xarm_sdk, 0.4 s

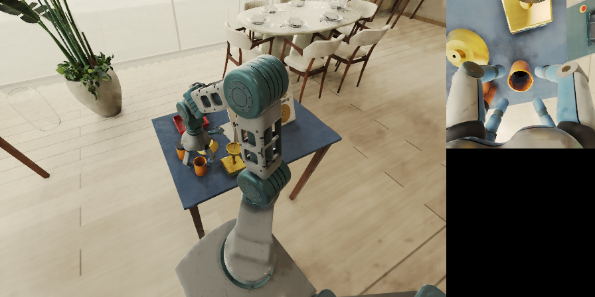R 467 -58 107, 0 0 -100, -41 91 0, 78, tips 0 -48 157, 48 0 157, 0 49 157, -49 0 157. Base. Camera 4 121 744, 54 -35 -77, -55 -84 0
arm.set_servo_cartesian([467.2, -58.3, 107.1, -179.8, 0.1, -156.0])
arm.set_gripper_position(414)
arm.move_thumb(0.0, -48.5, 157.0)
arm.move_index(48.1, 0.0, 157.1)
arm.move_middle(0.0, 48.6, 157.2)
arm.move_ring(-48.5, 0.0, 157.2)
base.move(0.0, 0.0, 0.0)

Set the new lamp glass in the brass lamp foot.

arm.set_servo_cartesian([467.7, -58.7, 83.4, -179.9, 0.0, -156.0])
arm.set_gripper_position(417)
arm.move_index(47.8, 0.0, 157.0)
arm.move_middle(0.0, 48.3, 157.2)
arm.move_ring(-48.9, 0.0, 157.1)
